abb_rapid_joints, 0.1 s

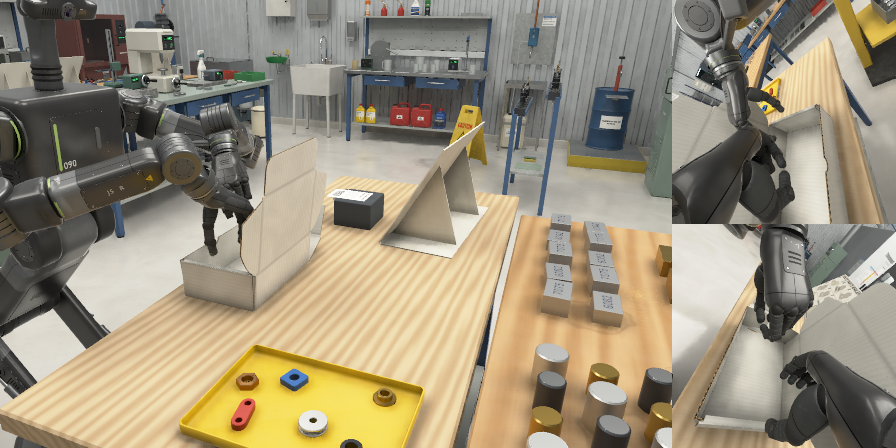R joints 79 33 -66 81 93 -72 -28, 547 -96 120, 0 0 -100, 32 95 0, 58, tips 15 10 124, 21 83 126, 4 84 125, -13 84 121, -27 87 110. L joints 70 25 -57 106 58 -81 6, 488 10 132, 17 9 -98, -51 86 -1, 0, tips 17 -37 106, 19 -57 108, 6 -43 74, -10 -40 66, -22 -39 60. Torso joints 283. Base. Camera 1115 -910 538, -36 86 -36, 92 38 1
T_ROB_R: MoveAbsJ [79.4,33.4,-65.6,81.5,93.0,-72.0,-28.3], vmax, fine, tool0;
T_ROB_R: g_MoveTo 58.4;
T_ROB_R: Set_thumb [15.1,10.0,124.4];
T_ROB_R: Set_index [21.5,83.4,125.5];
T_ROB_R: Set_middle [4.0,83.5,125.2];
T_ROB_R: Set_ring [-12.6,83.7,121.4];
T_ROB_R: Set_little [-27.4,86.7,109.6];
T_ROB_L: MoveAbsJ [69.9,24.5,-57.0,106.3,57.9,-81.3,6.0], vmax, fine, tool0;
T_ROB_L: g_MoveTo 0.0;
T_ROB_L: Set_thumb [17.3,-37.2,106.3];
T_ROB_L: Set_index [18.8,-56.9,107.8];
T_ROB_L: Set_middle [5.9,-43.5,73.8];
T_ROB_L: Set_ring [-10.0,-39.8,66.2];
T_ROB_L: Set_little [-21.6,-39.3,59.7];
Set_torso [283.4];
Set_base [0.0,0.0,0.0];

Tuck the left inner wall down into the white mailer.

T_ROB_R: MoveAbsJ [79.7,34.1,-67.3,87.3,85.8,-68.5,-12.6], vmax, fine, tool0;
T_ROB_R: g_MoveTo 60.2;
T_ROB_R: Set_thumb [15.1,8.9,124.3];
T_ROB_R: Set_index [21.4,83.7,125.5];
T_ROB_R: Set_middle [4.0,84.3,125.1];
T_ROB_R: Set_ring [-12.6,85.0,121.4];
T_ROB_R: Set_little [-27.2,87.1,109.6];
T_ROB_L: MoveAbsJ [69.1,28.0,-55.0,108.1,57.5,-83.4,11.6], vmax, fine, tool0;
T_ROB_L: g_MoveTo 0.3;
T_ROB_L: Set_thumb [17.3,-37.1,106.3];
T_ROB_L: Set_index [18.8,-56.5,107.6];
T_ROB_L: Set_middle [5.8,-43.7,73.9];
T_ROB_L: Set_ring [-10.0,-39.7,66.2];
T_ROB_L: Set_little [-21.0,-39.3,60.1];
Set_base [0.0,-0.1,0.0];
